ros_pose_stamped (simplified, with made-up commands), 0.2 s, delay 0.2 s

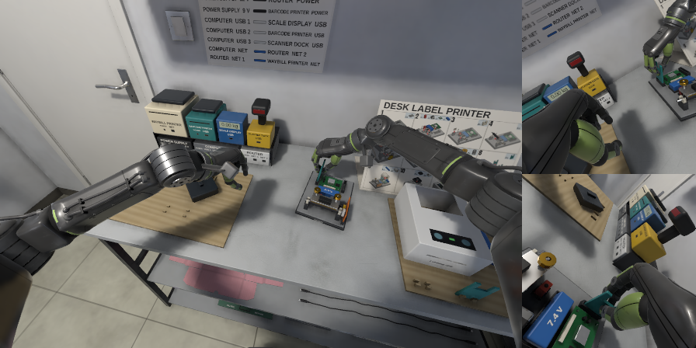R 644 -206 894, 15 4 -99, 37 92 10, 0, tips 16 39 124, 24 54 125, 7 53 125, -10 43 56, -22 42 51. L 519 52 972, 15 -31 -94, -91 31 -25, 17, tips 15 -24 124, 15 -69 126, 6 -44 74, -10 -41 66, -21 -39 60. Base. Head 0 43. Camera 107 0 1382, 72 0 -69, 0 -100 0
right_pose: {position: {x: 0.6444, y: -0.2058, z: 0.8944}, orientation: {x: 0.194, y: 0.978, z: 0.036, w: 0.069}}
right_gripper: {position: 0.0000}
right_thumb: {thumb_x: 0.0156, thumb_y: 0.0394, thumb_z: 0.1239}
right_index: {index_x: 0.0238, index_y: 0.0541, index_z: 0.1251}
right_middle: {middle_x: 0.0066, middle_y: 0.0531, middle_z: 0.1250}
right_ring: {ring_x: -0.0102, ring_y: 0.0427, ring_z: 0.0559}
right_little: {little_x: -0.0219, little_y: 0.0418, little_z: 0.0507}
left_pose: {position: {x: 0.5186, y: 0.0519, z: 0.9724}, orientation: {x: 0.559, y: -0.810, z: 0.174, w: 0.024}}
left_gripper: {position: 0.0168}
left_thumb: {thumb_x: 0.0149, thumb_y: -0.0245, thumb_z: 0.1242}
left_index: {index_x: 0.0153, index_y: -0.0686, index_z: 0.1256}
left_middle: {middle_x: 0.0063, middle_y: -0.0440, middle_z: 0.0742}
left_ring: {ring_x: -0.0097, ring_y: -0.0405, ring_z: 0.0659}
left_little: {little_x: -0.0215, little_y: -0.0387, little_z: 0.0598}
base: {forward: 0.0000, left: 0.0000, turn_left: 0.000}
head: {pan: 0.000, tilt: 0.758}

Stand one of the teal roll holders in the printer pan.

right_pose: {position: {x: 0.6459, y: -0.2045, z: 0.8920}, orientation: {x: 0.197, y: 0.980, z: 0.030, w: 0.031}}
right_thumb: {thumb_x: 0.0166, thumb_y: 0.0644, thumb_z: 0.1129}
right_index: {index_x: 0.0210, index_y: 0.0423, index_z: 0.1199}
right_middle: {middle_x: 0.0051, middle_y: 0.0404, middle_z: 0.1181}
right_ring: {ring_x: -0.0106, ring_y: 0.0422, ring_z: 0.0558}
right_little: {little_x: -0.0213, little_y: 0.0410, little_z: 0.0514}
left_pose: {position: {x: 0.5185, y: 0.0518, z: 0.9725}, orientation: {x: 0.559, y: -0.811, z: 0.174, w: 0.024}}
left_thumb: {thumb_x: 0.0148, thumb_y: -0.0246, thumb_z: 0.1242}
left_index: {index_x: 0.0151, index_y: -0.0689, index_z: 0.1256}
left_middle: {middle_x: 0.0062, middle_y: -0.0432, middle_z: 0.0737}
left_little: {little_x: -0.0213, little_y: -0.0386, little_z: 0.0598}
base: {forward: -0.0003, left: 0.0000, turn_left: 0.000}
